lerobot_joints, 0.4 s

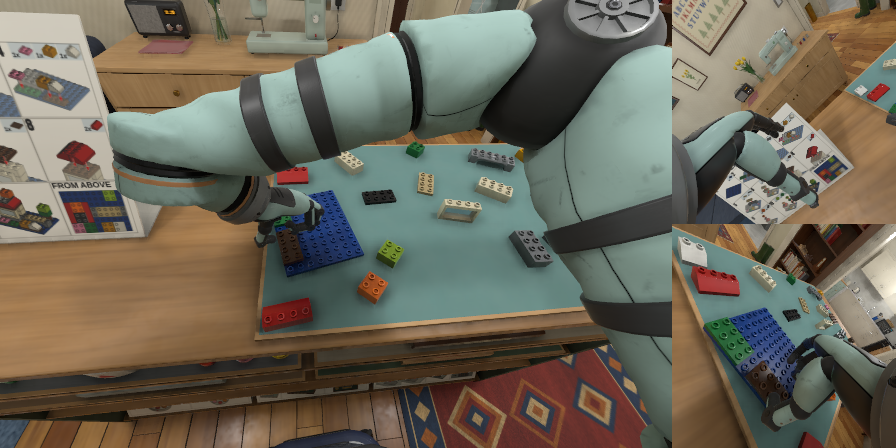R joints 133 26 -93 93 -128 135 -72, 483 10 42, -1 2 -100, 35 -94 -2, 31, tips 13 9 91, 13 69 91, 5 37 62. L joints 131 84 -55 96 145 -135 94, 503 278 332, 0 0 -100, -100 0 0, 81, tips 13 10 103, 18 -89 104, 3 -90 105. Torso joints 107. Base. Head -9 32. Camera 250 -12 348, 63 -13 -77, -14 -99 5
{"right_j1.pos": 133.1, "right_j2.pos": 25.7, "right_j3.pos": -93.4, "right_j4.pos": 93.0, "right_j5.pos": -128.3, "right_j6.pos": 135.0, "right_j7.pos": -71.7, "right_grip.pos": 38, "right_thumb_x.pos": 12.7, "right_thumb_y.pos": 9.4, "right_thumb_z.pos": 90.8, "right_index_x.pos": 12.8, "right_index_y.pos": 68.9, "right_index_z.pos": 91.3, "right_middle_x.pos": 5.4, "right_middle_y.pos": 36.6, "right_middle_z.pos": 62.1, "left_j1.pos": 130.8, "left_j2.pos": 84.2, "left_j3.pos": -54.8, "left_j4.pos": 95.9, "left_j5.pos": 144.8, "left_j6.pos": -135.0, "left_j7.pos": 93.7, "left_grip.pos": 100, "left_thumb_x.pos": 12.7, "left_thumb_y.pos": 10.3, "left_thumb_z.pos": 103.3, "left_index_x.pos": 17.8, "left_index_y.pos": -89.0, "left_index_z.pos": 104.3, "left_middle_x.pos": 3.5, "left_middle_y.pos": -89.5, "left_middle_z.pos": 105.3, "t1.pos": 107.0, "forward.pos": 0.0, "left.pos": 0.0, "turn_left.pos": 0.0, "pan.pos": -8.5, "tilt.pos": 31.6}

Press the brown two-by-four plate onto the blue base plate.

{"right_j1.pos": 135.0, "right_j2.pos": 26.3, "right_j3.pos": -93.7, "right_j4.pos": 95.9, "right_j5.pos": -128.8, "right_j6.pos": 133.1, "right_j7.pos": -74.6, "right_grip.pos": 38, "right_thumb_x.pos": 11.7, "right_thumb_y.pos": 9.6, "right_thumb_z.pos": 90.7, "right_index_x.pos": 12.5, "right_index_y.pos": 69.0, "right_index_z.pos": 91.3, "right_middle_x.pos": 5.4, "right_middle_y.pos": 36.6, "right_middle_z.pos": 62.2, "left_j1.pos": 130.8, "left_j2.pos": 84.1, "left_j3.pos": -54.8, "left_j4.pos": 95.8, "left_j5.pos": 144.8, "left_j6.pos": -135.0, "left_j7.pos": 93.7, "left_grip.pos": 100, "left_thumb_x.pos": 12.7, "left_thumb_y.pos": 10.3, "left_thumb_z.pos": 103.3, "left_index_x.pos": 17.8, "left_index_y.pos": -89.0, "left_index_z.pos": 104.3, "left_middle_x.pos": 3.5, "left_middle_y.pos": -89.5, "left_middle_z.pos": 105.3, "t1.pos": 107.0, "forward.pos": 0.0, "left.pos": 0.1, "turn_left.pos": 0.0, "pan.pos": -8.5, "tilt.pos": 31.6}
